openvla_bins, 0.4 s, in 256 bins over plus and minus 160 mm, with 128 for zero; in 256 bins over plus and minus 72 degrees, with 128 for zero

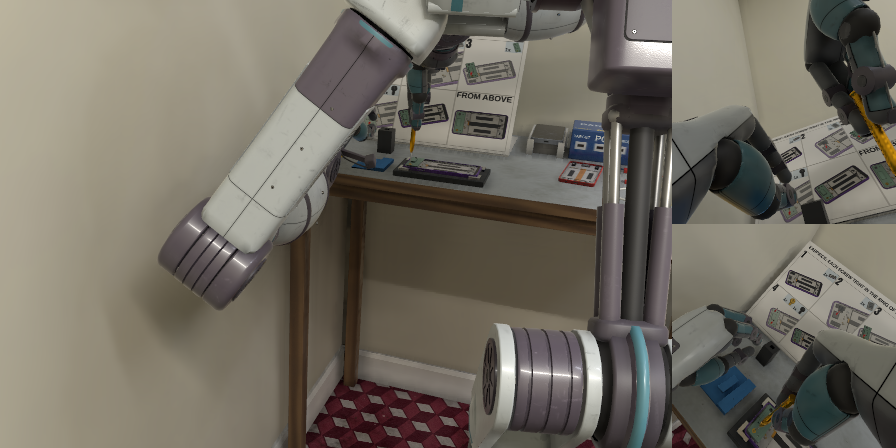R 160 -210 1417, -5 90 43, 1 -43 90, 0, tips 22 46 153, 24 69 155, 9 56 79. L 73 -219 1519, 43 5 90, 1 100 -6, 0, tips 22 -45 154, 25 -71 155, 9 -55 93. Base. Camera 1254, 3 -93 -37

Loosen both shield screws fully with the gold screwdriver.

128 128 128 129 111 121 0 128 128 128 128 128 128 128 128 128 128 128 128 128 128 128 1 128 128 128 128 128 128 128 128 128 128 128 128
